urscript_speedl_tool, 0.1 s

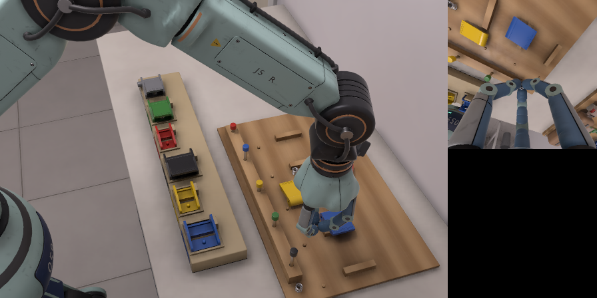R 153 688 482, 1 100 0, 29 0 -96, 4, tips 0 -11 146, 8 4 145, -9 5 146. Base. Camera 794, 0 73 69, 100 0 0

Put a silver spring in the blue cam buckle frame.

speedl(in_tool([-0.181, -0.069, 0.003, 0.00, 0.00, 0.00]), a=5)
rq_move(255)
set_thumb([0.000, 0.000, 0.000])
set_index([0.000, 0.000, 0.000])
set_middle([0.000, 0.000, 0.000])
set_base([0.000, 0.000, 0.00])
